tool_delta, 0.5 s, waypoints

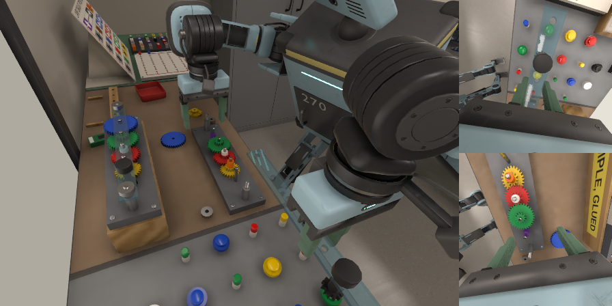R -48 347 518, 0 100 0, -91 0 -41, 85. L 132 286 155, 0 100 0, -93 0 -37, 29. Base. Camera 458, 3 66 75, 100 -5 0

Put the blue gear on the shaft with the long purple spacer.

R424568533500499503503 L500500500500500500489
